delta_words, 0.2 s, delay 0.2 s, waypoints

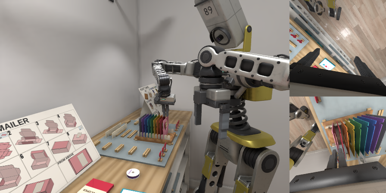R 116 278 978, 9 96 26, -94 -1 34, 6. L 191 189 509, 0 100 0, 27 0 -96, 110. Base. Camera 441, 0 17 98, 100 2 0

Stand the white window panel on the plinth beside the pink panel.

R up 2 cw 1 open 2 L right 0 tipaway 0 B500500500
